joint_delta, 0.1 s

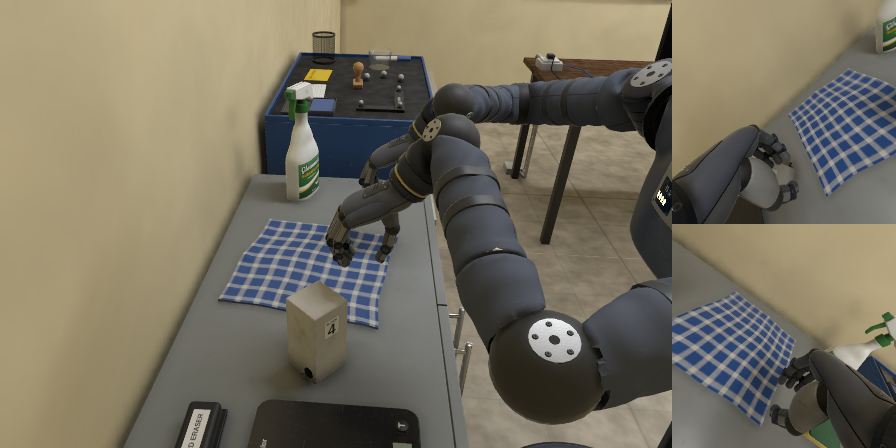R joints 50 59 -50 124 44 -87 60, 506 -258 108, 0 0 -100, 99 -12 0, 31, tips 15 24 124, 21 69 125, 4 71 125, -12 72 122, -27 73 109. L joints 77 19 -73 104 45 -94 69, 543 -8 152, 0 1 -100, -99 12 0, 31, tips 15 -24 124, 21 -69 125, 4 -71 125, -12 -72 122, -28 -74 109. Torso joints 687. Camera 540 643 607, 6 -85 -53, -100 -8 1

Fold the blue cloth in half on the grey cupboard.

R460500484495455531519498t500499500i500502500m500499499r500500500l500500500 L459482469492449533517498t500501500i500498500m500501499r500500500l500500500
